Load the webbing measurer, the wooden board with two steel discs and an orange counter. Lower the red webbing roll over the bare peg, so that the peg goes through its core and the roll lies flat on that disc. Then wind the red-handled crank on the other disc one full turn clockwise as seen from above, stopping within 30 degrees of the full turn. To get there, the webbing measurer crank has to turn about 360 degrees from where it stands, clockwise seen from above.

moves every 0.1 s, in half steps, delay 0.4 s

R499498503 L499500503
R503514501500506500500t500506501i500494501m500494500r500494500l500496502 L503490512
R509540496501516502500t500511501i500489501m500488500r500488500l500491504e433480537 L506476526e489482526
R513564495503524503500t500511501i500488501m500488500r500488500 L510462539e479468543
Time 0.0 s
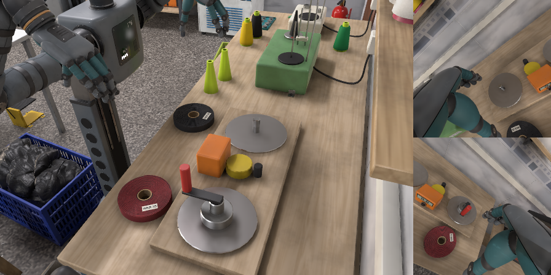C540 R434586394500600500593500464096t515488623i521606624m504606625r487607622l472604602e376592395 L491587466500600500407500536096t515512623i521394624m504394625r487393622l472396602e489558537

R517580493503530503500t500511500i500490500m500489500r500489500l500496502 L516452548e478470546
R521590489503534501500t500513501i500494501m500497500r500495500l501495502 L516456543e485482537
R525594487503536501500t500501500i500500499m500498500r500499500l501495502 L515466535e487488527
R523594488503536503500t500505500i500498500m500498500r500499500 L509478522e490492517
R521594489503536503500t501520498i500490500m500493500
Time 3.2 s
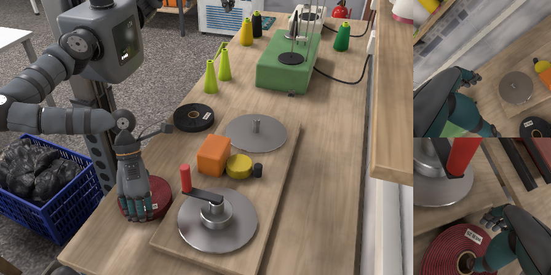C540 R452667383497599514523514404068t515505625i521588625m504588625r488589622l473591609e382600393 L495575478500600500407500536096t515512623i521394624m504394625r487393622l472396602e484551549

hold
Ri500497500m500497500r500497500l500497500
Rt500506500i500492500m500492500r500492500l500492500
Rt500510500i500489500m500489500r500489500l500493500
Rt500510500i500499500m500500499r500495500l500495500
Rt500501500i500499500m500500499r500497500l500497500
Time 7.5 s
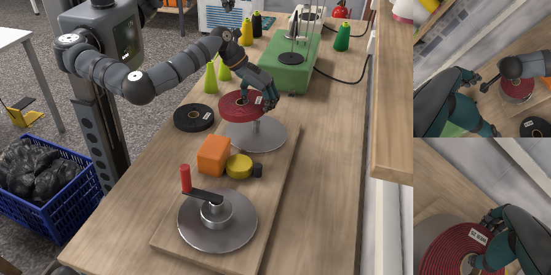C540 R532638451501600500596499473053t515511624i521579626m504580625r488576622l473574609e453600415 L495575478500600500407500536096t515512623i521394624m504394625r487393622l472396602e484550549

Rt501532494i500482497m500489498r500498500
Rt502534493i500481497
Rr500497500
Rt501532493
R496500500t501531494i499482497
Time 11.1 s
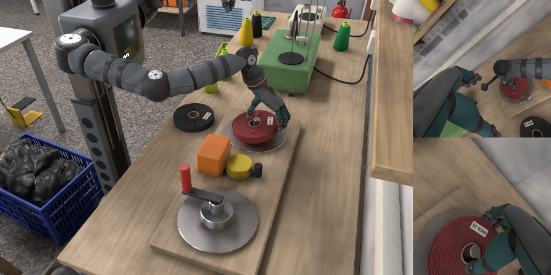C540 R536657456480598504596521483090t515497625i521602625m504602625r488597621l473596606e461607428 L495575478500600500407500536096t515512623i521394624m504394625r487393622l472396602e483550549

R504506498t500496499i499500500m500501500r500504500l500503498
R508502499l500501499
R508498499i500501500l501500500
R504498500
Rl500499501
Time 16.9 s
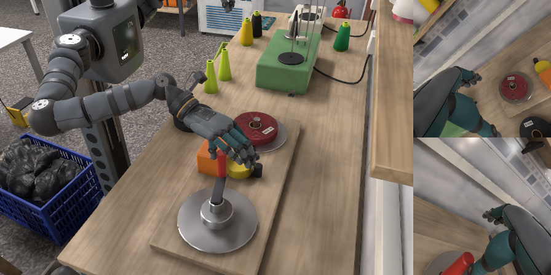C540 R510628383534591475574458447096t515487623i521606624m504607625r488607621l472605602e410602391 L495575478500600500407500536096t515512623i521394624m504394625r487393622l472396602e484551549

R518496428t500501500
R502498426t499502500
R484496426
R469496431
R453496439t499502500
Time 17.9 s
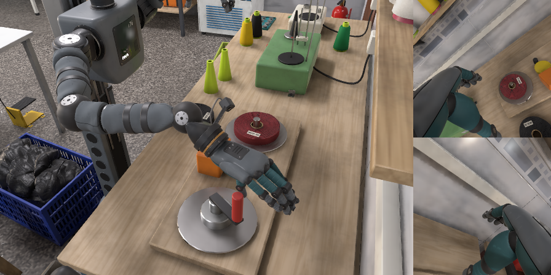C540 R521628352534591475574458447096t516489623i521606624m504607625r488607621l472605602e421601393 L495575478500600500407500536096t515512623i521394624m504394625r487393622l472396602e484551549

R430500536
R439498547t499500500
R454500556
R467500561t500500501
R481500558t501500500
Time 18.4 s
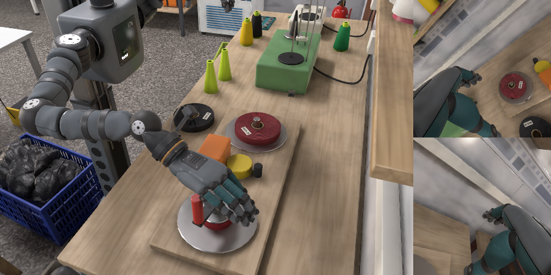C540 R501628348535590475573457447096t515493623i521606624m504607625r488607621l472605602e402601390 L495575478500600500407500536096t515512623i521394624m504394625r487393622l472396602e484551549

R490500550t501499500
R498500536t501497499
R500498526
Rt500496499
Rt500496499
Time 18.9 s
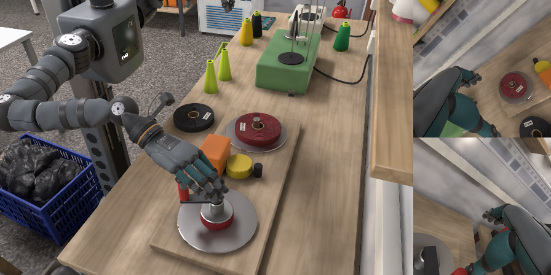C540 R490628362535590475573457447096t515493624i521606624m504607625r488607621l472605602e388599391 L495575478500600500407500536096t515512623i521394624m504394625r487393622l472396602e484551549

Rt500497500
hold
hold
R499478498
R499456492
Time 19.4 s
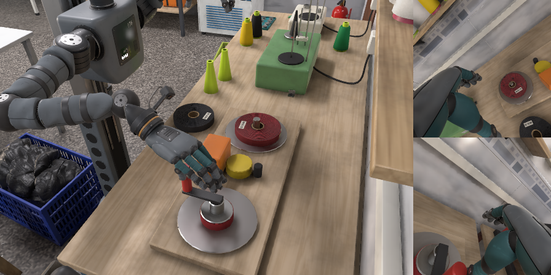C540 R490628367534591475574458447096t515489623i521606624m504607625r488607621l472605602e387599391 L495575478500600500407500536096t515512623i521394624m504394625r487393622l472396602e484551549

R488434498
R475422513
R455426532
R442440544
R446456542
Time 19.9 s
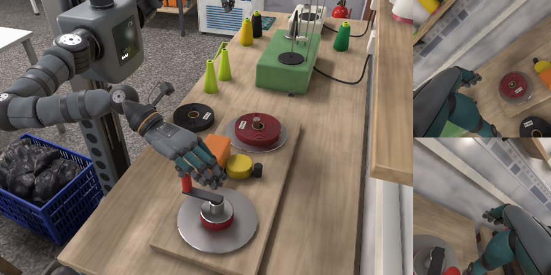C540 R490623366534591475574458447096t515488623i521606624m504607625r488607621l472605602e388598391 L495575478500600500407500536096t515512623i521394624m504394625r487393622l472396602e484551549

R459468532
R479482517
R494494507
hold
hold
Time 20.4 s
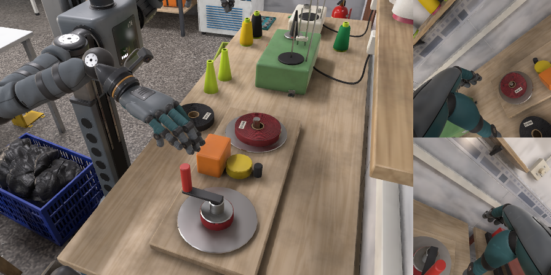C540 R478606373534590475573457447096t515488623i521606624m504607625r488607621l472605602e380595393 L495575478500600500407500536096t515512623i521394624m504394625r487393622l472396602e484551549

hold
hold
hold
hold
hold
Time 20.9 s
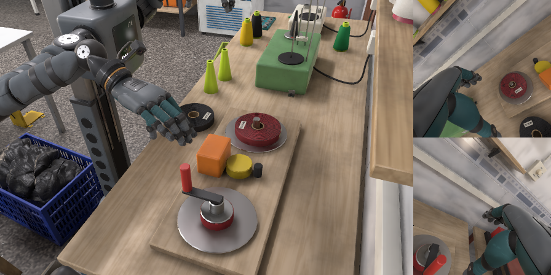C540 R476604375534591475574458447096t515488623i521606624m504607625r488607621l472605602e378595394 L495575478500600500407500536096t515512623i521394624m504394625r487393622l472396602e484551549

hold
hold
hold
hold
hold
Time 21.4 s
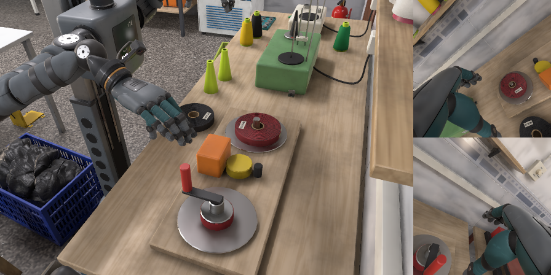C540 R476604375534591475574458447096t515488623i521606624m504607625r488607621l472605602e378595394 L495575478500600500407500536096t515512623i521394624m504394625r487393622l472396602e484551549

hold
hold
hold
hold
hold
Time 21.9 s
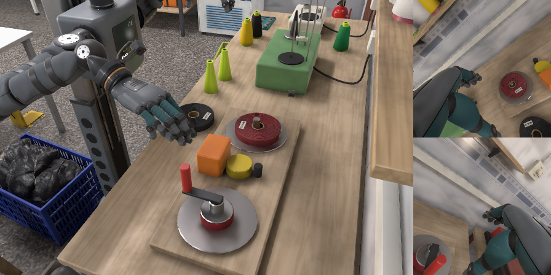C540 R476604375534591475574458447096t515488623i521606624m504607625r488607621l472605602e378595394 L495575478500600500407500536096t515512623i521394624m504394625r487393622l472396602e484551549

done
